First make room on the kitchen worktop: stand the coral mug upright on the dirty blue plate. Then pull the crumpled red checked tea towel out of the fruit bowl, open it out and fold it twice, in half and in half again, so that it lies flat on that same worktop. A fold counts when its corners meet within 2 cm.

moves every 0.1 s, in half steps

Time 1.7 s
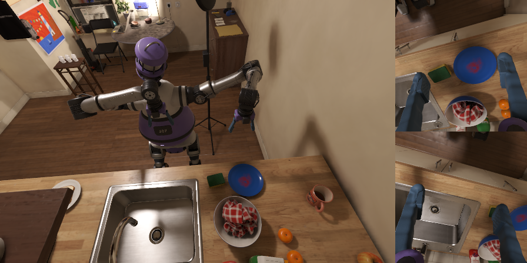C551 R442672402500600500600500506100e364631394 L545683397500600500600500506100e567645472

hold
L501500498
L506502496498502499500
L517504490494504500500e502506505
L530508484489508500500e504510510
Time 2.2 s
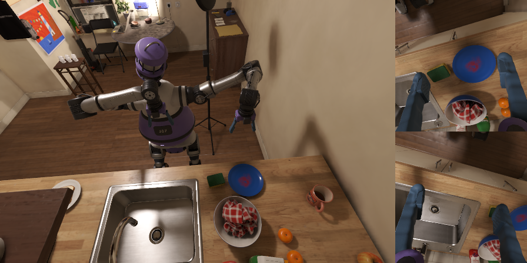C551 R442672402500600500600500506100e364631394 L547683395500600498600500504100e567646472

L541510478486512498500e506514513
L552514473483514495500e507520514
L565516468480516492500e509524516
L574520465478522489500e509526516
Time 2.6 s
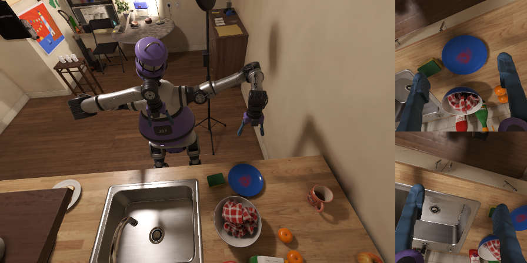C551 R442672402500600500600500506100e364631394 L558686390502599485600497494100e569650475

L586524463476526484500e509530516
L595528463476528480500e511538515
L603532464479532472500e511538511
L606536463481536467500e510538508
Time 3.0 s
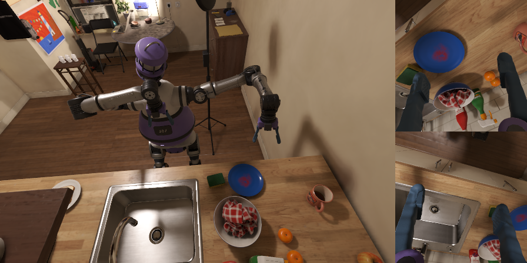C551 R442672402500600500600500506100e364631394 L579692382511594468595480474100e571658478

L607540465483538461500e510544508
L607542465488540454500e509544506
L602544466493544448500e508540497
L598546466499548444500e507540494
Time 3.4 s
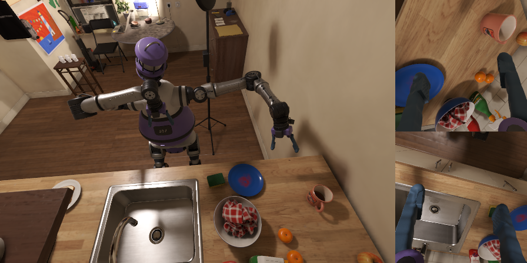C551 R442672402500600500600500506100e364631394 L602701374527584453571450451100e573667478

L588542464502550441500e506538490
L578540462508550437500e506536485
L568534460512550434500e506530481
L556530458516550433500e504526478
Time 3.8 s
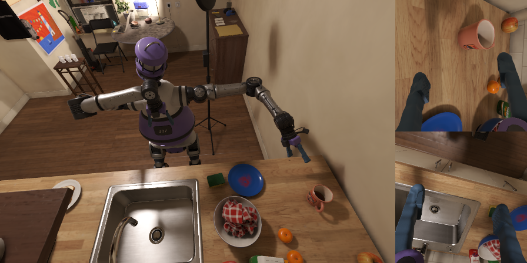C551 R442672402500600500600500506100e364631394 L619710366543571444519432429100e574675474

L543524457519550432500e502524475
L533518455521548433500
L526512457522546435500
L517506457522542440500e500512474
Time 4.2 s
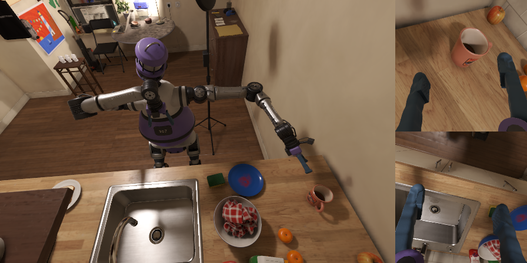C551 R442672402500600500600500506100e364631394 L627715356553556436460450423100e574681468

L510502459521538444500e500510478
Re498498499 L506500464518534449500e500502478
L502500468516528455500e500502483
Re499500502 L502494473515526458500e500498485
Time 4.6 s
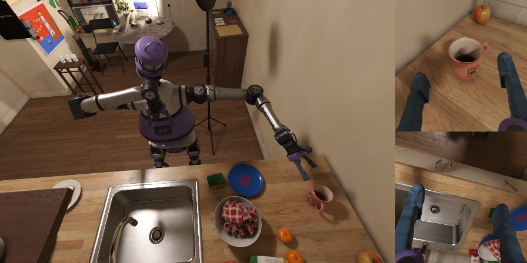C551 R442672402500600500600500506100e364630394 L629715348555545430428482433100e574682463

L497498480512520470500
L501496487507512481500
L499502493504506489500
hold
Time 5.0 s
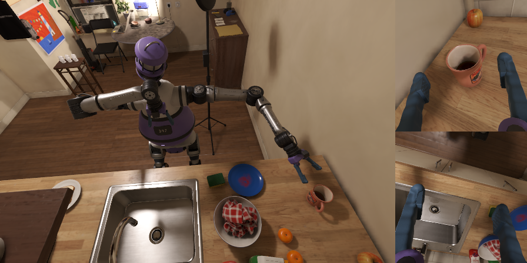C551 R442672402500600500600500506100e364630394 L629714345554541427420500440100e574682461

hold
L500500500500500500500
hold
L503502499
L509512489
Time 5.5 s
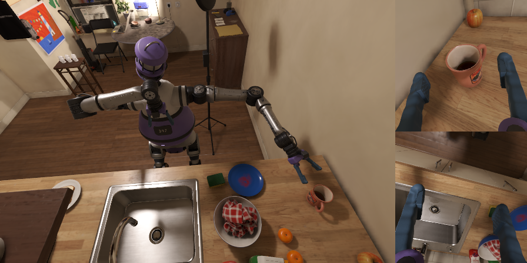C551 R442672402500600500600500506100e364630394 L629715345554540427420500440100e574682461

L517526474
L524536467
L528540464e491512442
L527538466e487506441
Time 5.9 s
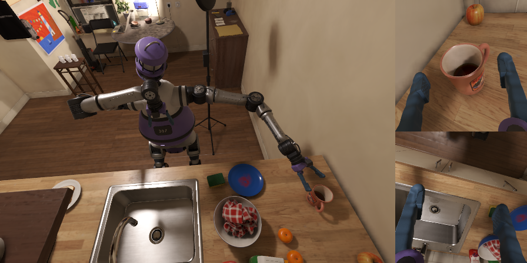C551 R442672402500600500600500506100e364630394 L634723337554541426420500441100e573685451

L524530467500500500500e484508444
L522524472e484510448
L521520474e483514452
L519516475e480510453
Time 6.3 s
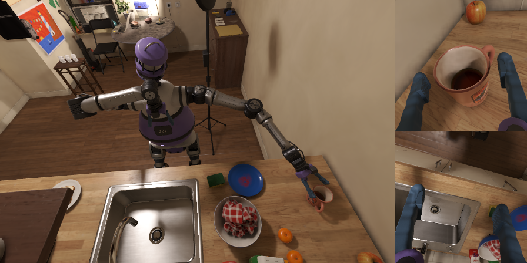C551 R442672402500600500600500506100e364631394 L639728331554541426419500441100e569687439

L516512476e479508451
L517506479e477518454
L516508483
L508510490
